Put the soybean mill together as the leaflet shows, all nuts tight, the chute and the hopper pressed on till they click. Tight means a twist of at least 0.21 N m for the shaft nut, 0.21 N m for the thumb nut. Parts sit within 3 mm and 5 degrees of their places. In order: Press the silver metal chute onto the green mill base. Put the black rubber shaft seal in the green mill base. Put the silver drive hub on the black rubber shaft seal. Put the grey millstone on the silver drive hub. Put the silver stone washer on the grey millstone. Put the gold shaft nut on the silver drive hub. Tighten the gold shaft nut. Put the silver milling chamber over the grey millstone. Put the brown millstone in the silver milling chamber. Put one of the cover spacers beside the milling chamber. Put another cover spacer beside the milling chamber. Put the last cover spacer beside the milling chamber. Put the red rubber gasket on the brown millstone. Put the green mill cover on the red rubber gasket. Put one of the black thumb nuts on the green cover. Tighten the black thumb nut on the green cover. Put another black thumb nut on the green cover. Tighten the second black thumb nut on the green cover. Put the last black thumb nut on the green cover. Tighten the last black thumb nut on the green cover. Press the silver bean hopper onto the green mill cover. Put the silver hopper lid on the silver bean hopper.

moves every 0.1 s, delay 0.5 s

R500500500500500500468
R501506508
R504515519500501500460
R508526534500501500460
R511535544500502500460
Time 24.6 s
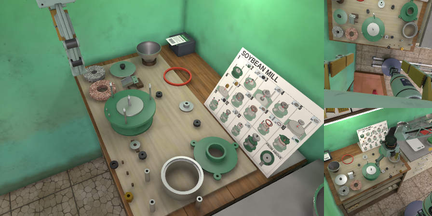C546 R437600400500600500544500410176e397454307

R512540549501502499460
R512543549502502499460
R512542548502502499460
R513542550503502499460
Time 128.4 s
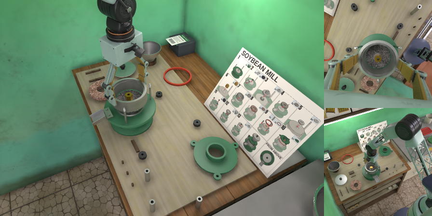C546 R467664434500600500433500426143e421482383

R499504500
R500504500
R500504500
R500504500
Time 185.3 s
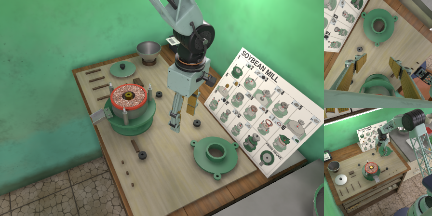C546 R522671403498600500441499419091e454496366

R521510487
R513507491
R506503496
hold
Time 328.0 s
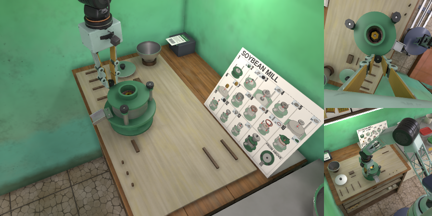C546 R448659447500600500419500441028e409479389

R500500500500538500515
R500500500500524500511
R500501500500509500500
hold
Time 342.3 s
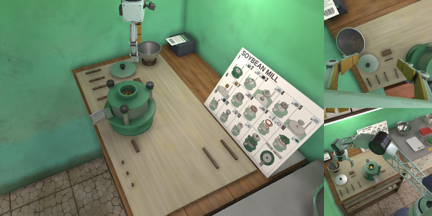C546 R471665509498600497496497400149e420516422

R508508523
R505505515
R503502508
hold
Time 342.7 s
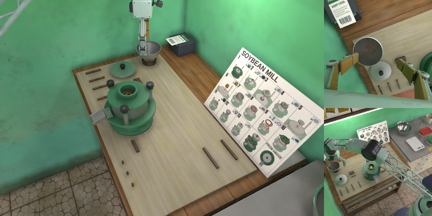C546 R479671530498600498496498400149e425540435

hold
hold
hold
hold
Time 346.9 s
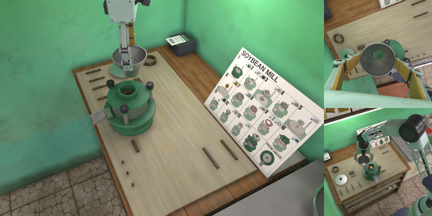C546 R469635450501600503499503400130e411475381

hold
hold
hold
hold
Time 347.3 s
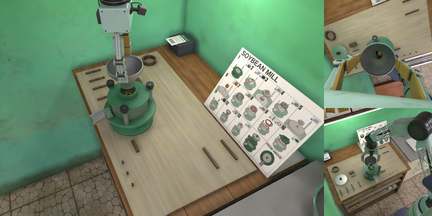C546 R466635435501600502500502400130e409469370

R501500500
R501503499
R501505499
R501505500
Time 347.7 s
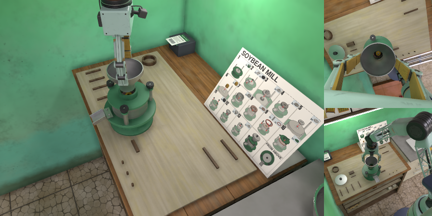C546 R467637434500600500500500400130e410470371

R500505500
R500505500
R500505499
R500505499
R500507499
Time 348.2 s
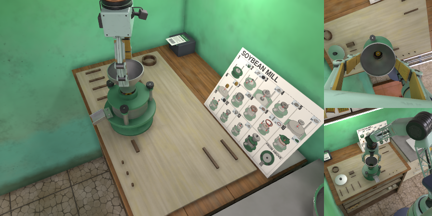C546 R467638434500600500500500400130e411470372

R501508500
R500505500
R500505500
R500506500
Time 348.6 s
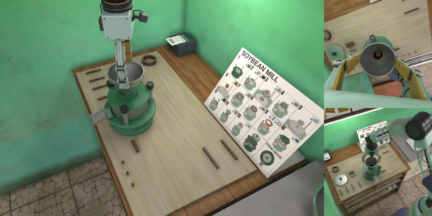C546 R467640434500600500500500400130e411471372

R500505500
R500504499
R500505499
R500505499
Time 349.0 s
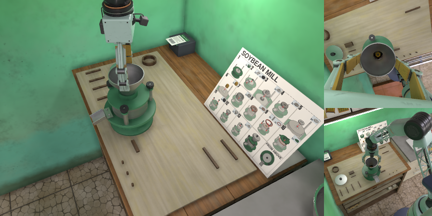C546 R467643434500600500500500400130e413472374

R501500500500500500500
R501499499500500500500
hold
hold
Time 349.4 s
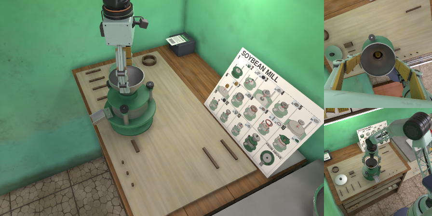C546 R467645434500600500500500400130e413473375

hold
hold
R500499500
hold
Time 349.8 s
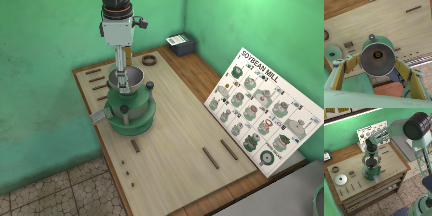C546 R467645434500600500500500400130e413473375

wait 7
R500500500500500500515
R501501501500500500513
hold
hold
hold
hold
hold
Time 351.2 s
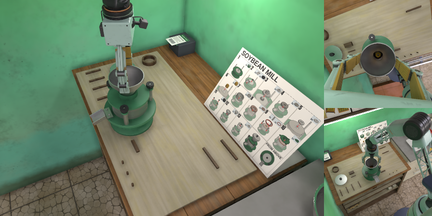C546 R467645434500600500500500400137e413473375

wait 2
R499485502
R498472508
R494470527
R490482549
R488494564
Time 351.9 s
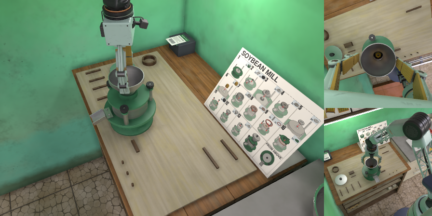C546 R467645434500600500500500400144e414473375

R485501566500500501468
R486511565
R487520563501499500460
R487531558502499500460
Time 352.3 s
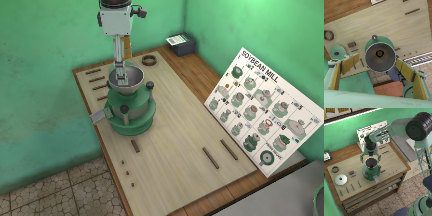C546 R466636438501600501500501400144e410471373

R488541552502500500460
R489547548503500500460
R489549547503500500460
R489550546503500500465
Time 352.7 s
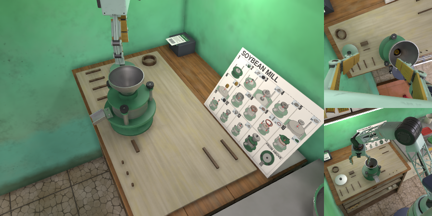C546 R461636465500600499499499400137e408479389

R491550546
R492547545
R492542542
R493536534
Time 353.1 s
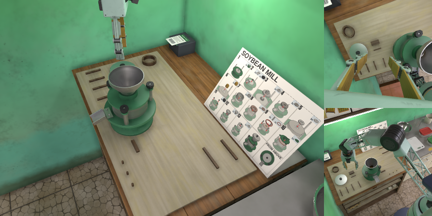C546 R456651488499600498500498400080e410494408

R493529526
R495520517
R497512511
R498506505
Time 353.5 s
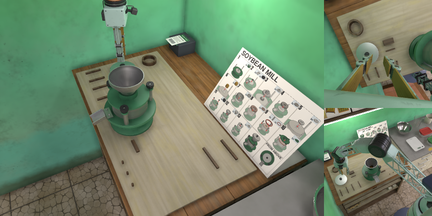C546 R451671507499600498500498400045e411513425

hold
hold
hold
R500512499
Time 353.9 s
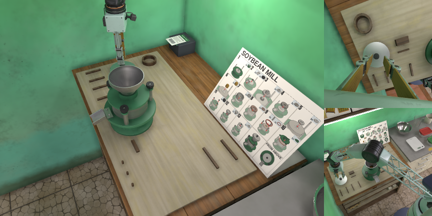C546 R449683518499600498500498400045e410526435

R501523499
R501525500
R500516500
R499506500500500499500
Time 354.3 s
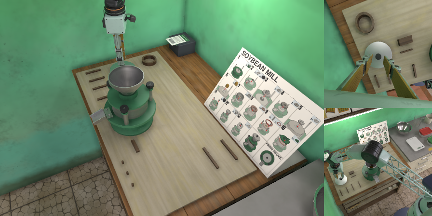C546 R448684520499600500500500400045e410526435

hold
hold
R500500499500500500468
hold
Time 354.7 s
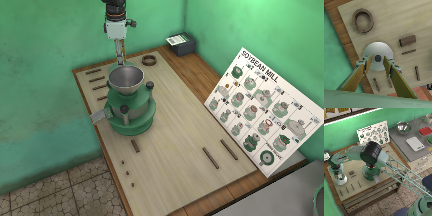C546 R448691519499600500500500400045e411531437

hold
hold
hold
hold
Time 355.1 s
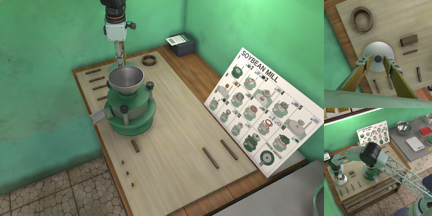C546 R448693519500600500500500400045e411531438

hold
hold
R501486496
R503472489
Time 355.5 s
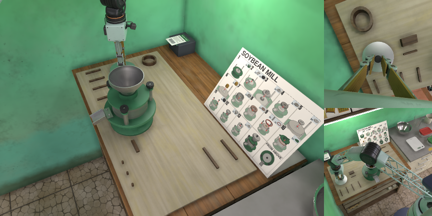C546 R448693519500600500500500400026e411531438

R505457478
R506452468
R508450461499500501500
R509450458
R509452459
R509452460
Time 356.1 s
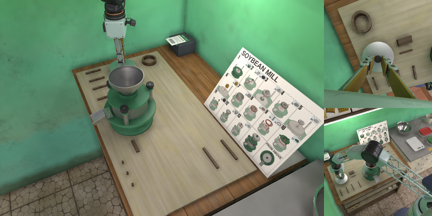C546 R449685516500600501500501400026e411527435

R509451460
R510452460
R510452460
R509453459
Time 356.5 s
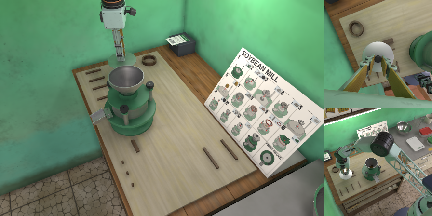C546 R452665500501600503500503400026e410506420

R510458454
R510466448
R512480444
R513492442
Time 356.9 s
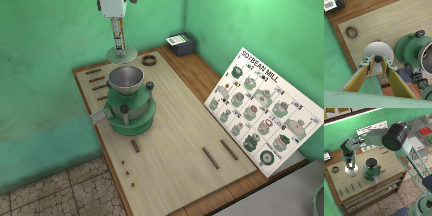C546 R456645484500600502500502400026e408490404

R513500444
R511501449
R509502458
R507505467
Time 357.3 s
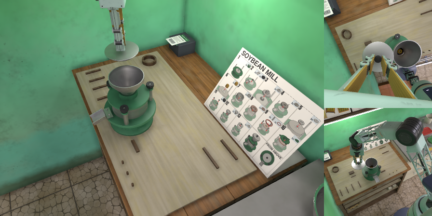C546 R460629464500600502500502400026e406476386

R505507480
R503507489
R501505496
hold
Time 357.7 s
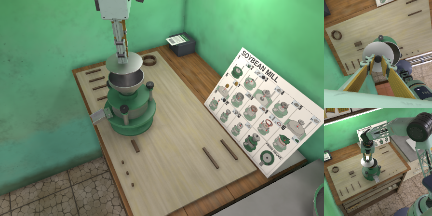C546 R465629441500600502500502400026e406469372

hold
hold
R499501500501500500500
R499503500
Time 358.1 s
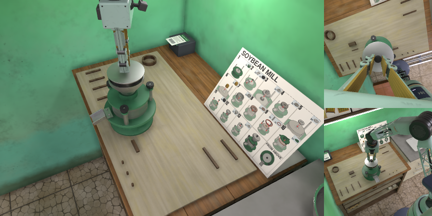C546 R467631434499600501500501400026e408468368

R499503500
R500502500
R500502500
R500502500
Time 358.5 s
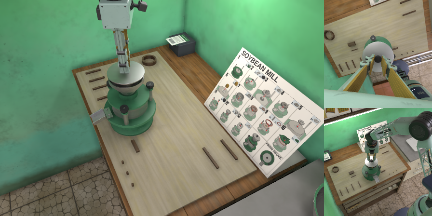C546 R467631434500600500500500400026e408468369

R500502500
R500501500
R500503500
R500504500
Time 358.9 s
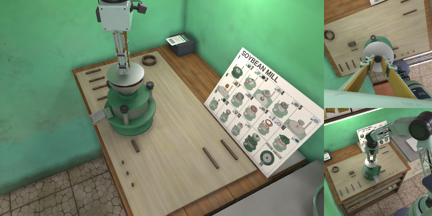C546 R467633434500600501500501400026e408468369

R500505500
R499505500
hold
R500499500
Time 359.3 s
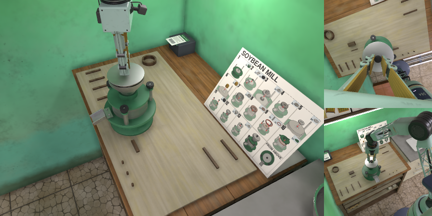C546 R467634434500600501500501400026e409468369

hold
hold
hold
hold
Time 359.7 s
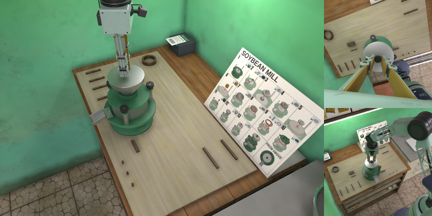C546 R466636434500600501500501400026e409469370

hold
R500500500500500500515
R500500500500500500513
hold
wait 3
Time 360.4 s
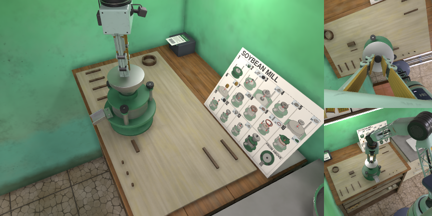C546 R467635434500600501500501400026e409469370

hold
hold
R500486500
R499472498
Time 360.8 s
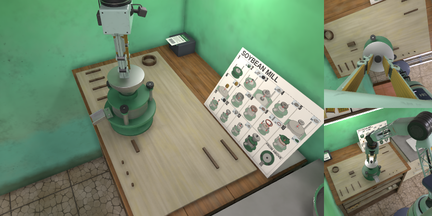C546 R467635434500600501500501400040e409469370

R490463490
R481466481
R473476470
R469487463
R467495462
R467496465498500501500
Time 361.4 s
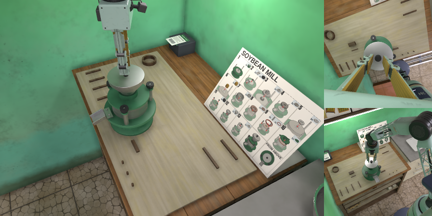C546 R466630434500600501500501400040e407467367

R473497473
R481498482
R491500491
hold
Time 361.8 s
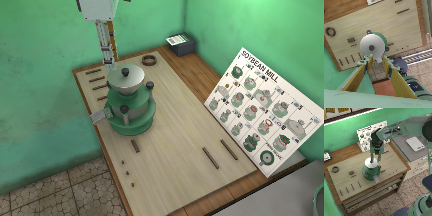C546 R457619422501600502500502400040e395458354

hold
hold
R499500500
hold
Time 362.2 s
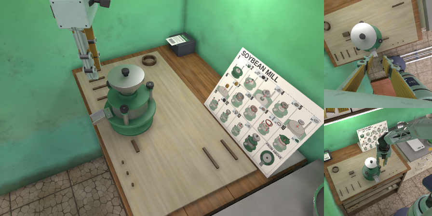C546 R445618411502600502500502400040e386453345

hold
hold
hold
hold
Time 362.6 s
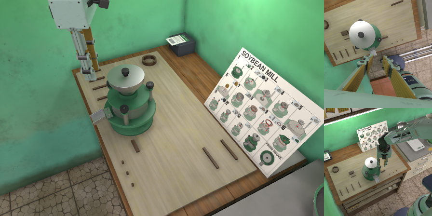C546 R445618410500600501500501400040e386453345

hold
hold
hold
hold
